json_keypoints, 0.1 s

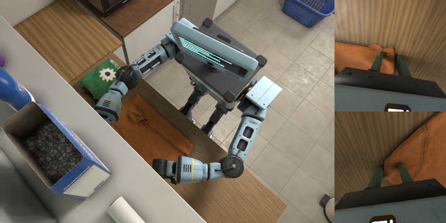R 665 -190 917, 0 0 -100, -100 -3 0, 44. L 592 131 916, 0 0 -100, 100 -8 0, 37. Base. Camera 696 253 2134, -29 -26 -92, -70 72 2
{"right": {"points": [664.3, -190.0, 1036.7, 696.4, -188.5, 916.8, 632.6, -190.6, 916.6]}, "left": {"points": [592.2, 131.4, 1036.1, 620.9, 129.0, 916.2, 564.1, 133.7, 916.0]}, "base": [0.0, 0.0, 0.000]}

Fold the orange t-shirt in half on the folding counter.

{"right": {"points": [663.8, -189.9, 1033.7, 695.9, -188.5, 913.8, 632.1, -190.5, 913.6]}, "left": {"points": [592.1, 131.3, 1033.1, 620.8, 129.0, 913.2, 564.1, 133.8, 913.1]}}
